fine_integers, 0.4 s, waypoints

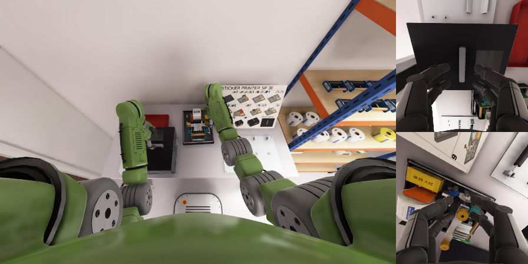R 586 -70 116, 0 1 -100, -87 -49 0, 32, tips 18 -24 146, 18 24 146, -18 24 147, -18 -24 147. L 413 254 183, 0 0 -100, 100 0 0, 46, tips 18 31 147, 18 -31 146, -18 -31 147, -18 31 146. Base. Head 0 60. Camera 100 1 826, 50 0 -87, 0 -100 0
58563,-7014,11624,-27091,15782,23,3152,1844,-2372,14626,1842,2380,14640,-1842,2374,14664,-1842,-2362,14668,41289,25407,18277,22180,22243,-27,4570,1848,3073,14657,1842,-3097,14629,-1842,-3104,14679,-1842,3086,14636,0,0,0,16,10478

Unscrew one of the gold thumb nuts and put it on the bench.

57710,-7276,11605,-22822,21505,7,3143,1844,-2343,14629,1842,2370,14646,-1842,2423,14660,-1842,-2433,14686,41286,25428,18274,22184,22246,-5,4655,1848,3088,14659,1842,-3186,14604,-1842,-3166,14646,-1842,3120,14612,-9,9,1,11,10476
